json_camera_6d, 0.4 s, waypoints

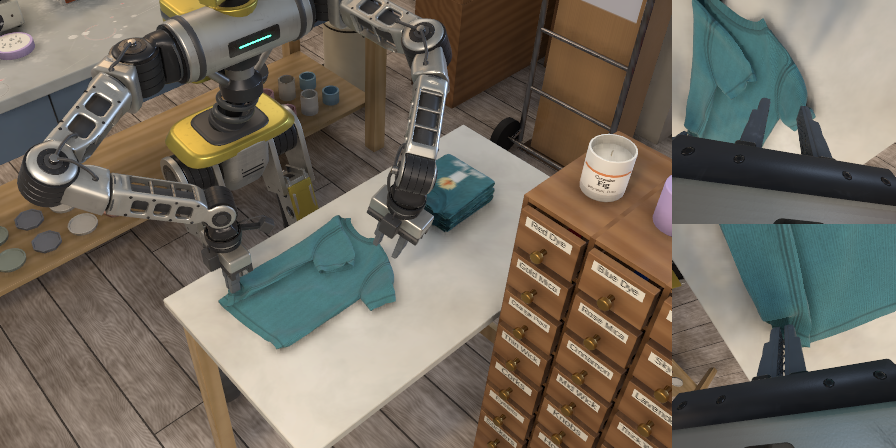R -205 119 1475, 3 72 70, 59 55 -59, 4. L 100 41 1439, -18 60 78, 80 55 -24, 33. Base. Camera 1139, -2 -72 -70
{"right": {"position": [-0.205, 0.119, 1.475], "rotation": [0.810, -0.425, 0.405, 0.586, 0.553, -0.592], "gripper": 0.004}, "left": {"position": [0.100, 0.041, 1.439], "rotation": [0.576, -0.579, 0.577, 0.798, 0.552, -0.243], "gripper": 0.033}, "base": [0.000, 0.000, 0.000]}

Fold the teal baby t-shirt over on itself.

{"right": {"position": [-0.203, 0.106, 1.453], "rotation": [0.785, -0.448, 0.428, 0.619, 0.549, -0.562], "gripper": 0.025}, "left": {"position": [0.100, 0.041, 1.439], "rotation": [0.576, -0.578, 0.578, 0.798, 0.551, -0.244], "gripper": 0.033}, "base": [0.000, 0.000, 0.000]}
